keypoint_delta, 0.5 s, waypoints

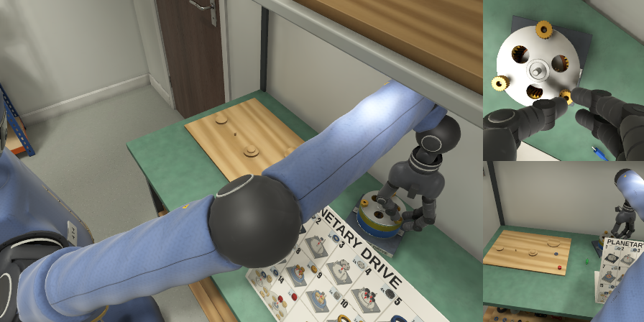R 369 728 528, 0 100 0, 88 0 -47, 6, tips 0 -6 174, 15 18 175, -15 27 178. Base. Camera 844, -1 71 71, 100 2 0

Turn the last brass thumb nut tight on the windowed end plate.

R505501497470501477531500523t500478503i500507503m500499500 B500500500
